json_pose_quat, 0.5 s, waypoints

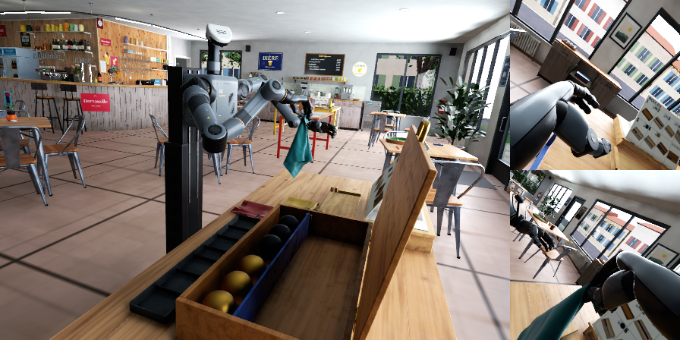R 510 39 359, 35 36 -87, 60 62 50, 0, tips 19 47 120, 25 59 125, 6 54 124, -13 51 121. L 567 393 256, 44 -86 -27, -89 -46 0, 60, tips 17 -8 123, 27 -85 124, 6 -85 125, -16 -85 121. Base. Camera 848 -1445 495, -34 90 -26, 93 37 6
{"right": {"position": [0.510, 0.039, 0.359], "rotation": [0.100, 0.364, 0.895, 0.239], "gripper": 0.000, "thumb": [0.019, 0.047, 0.120], "index": [0.025, 0.059, 0.125], "middle": [0.006, 0.054, 0.124], "ring": [-0.013, 0.051, 0.121]}, "left": {"position": [0.567, 0.393, 0.256], "rotation": [0.314, 0.679, -0.415, 0.518], "gripper": 0.060, "thumb": [0.017, -0.008, 0.123], "index": [0.027, -0.085, 0.124], "middle": [0.006, -0.085, 0.125], "ring": [-0.016, -0.085, 0.121]}, "base": [0.000, 0.000, 0.000]}

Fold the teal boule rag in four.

{"right": {"position": [0.505, 0.032, 0.365], "rotation": [0.066, 0.245, 0.934, 0.250], "thumb": [0.022, 0.072, 0.106], "index": [0.022, 0.036, 0.115], "middle": [0.006, 0.046, 0.119]}, "left": {"position": [0.553, 0.330, 0.212], "rotation": [0.339, 0.656, -0.478, 0.474], "gripper": 0.059, "thumb": [0.016, -0.009, 0.123], "index": [0.027, -0.084, 0.124], "ring": [-0.016, -0.084, 0.121]}}
